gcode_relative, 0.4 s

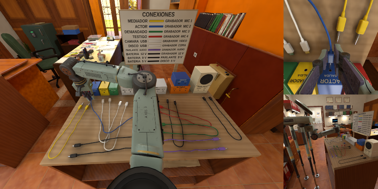R 739 338 46, 20 1 -98, -6 100 0, 14. Base. Head 0 41. Camera 240 0 507, 75 0 -66, 0 -100 0

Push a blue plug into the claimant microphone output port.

G91 G1 X2.1 Y0.0 Z0.7 A0.0 B0.0 C0.2 S9.3
